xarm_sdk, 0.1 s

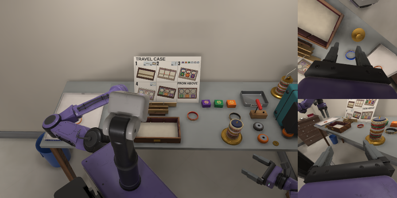R 582 -179 878, -8 98 -21, 100 8 0, 94. L 290 425 881, 0 0 -100, -94 35 0, 52. Base. Camera -102 -296 1858, 44 55 -71, 77 -64 -2
right.set_servo_cartesian([582.0, -178.9, 877.7, 179.7, -78.1, 95.1])
right.set_gripper_position(850)
left.set_servo_cartesian([290.0, 424.9, 880.8, -179.9, 0.0, -110.4])
left.set_gripper_position(473)
base.move(0.0, 0.0, 0.0)

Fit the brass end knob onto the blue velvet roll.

right.set_servo_cartesian([583.2, -178.9, 876.9, 180.1, -78.1, 94.7])
left.set_servo_cartesian([291.3, 424.9, 880.4, -180.0, 0.0, -110.5])
base.move(-39.5, 0.1, -0.2)
